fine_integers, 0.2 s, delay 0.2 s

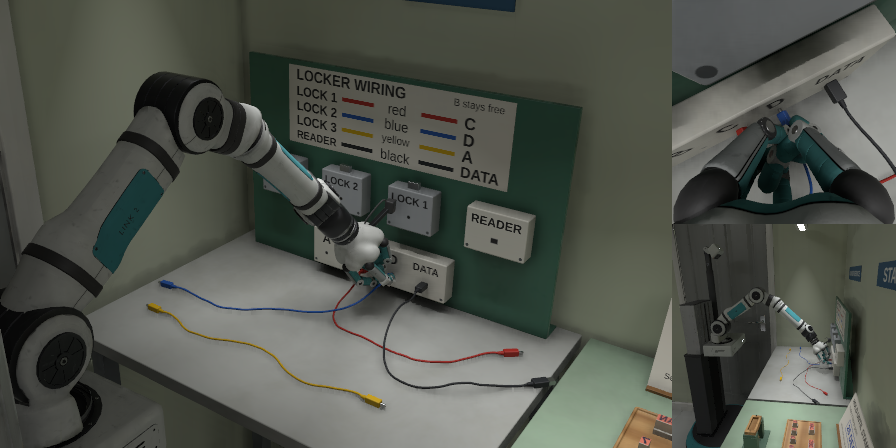R 814 -81 64, 59 -29 -76, -81 -18 -56, 16, tips 0 19 120, -21 6 82, 11 9 142, -12 8 142, 11 13 100. Base. Camera -394 -711 788, 77 48 -41, 53 -85 1
81368,-8067,6403,-20470,18753,-9939,1640,0,1947,12047,-2106,616,8189,1148,873,14177,-1201,850,14152,1137,1309,10017,0,0,0

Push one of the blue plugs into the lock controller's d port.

81607,-8121,6350,-20462,18728,-9966,3373,0,2742,10957,-1957,641,9185,1405,1992,14064,-1436,1958,14045,1783,947,9395,21,-5,0
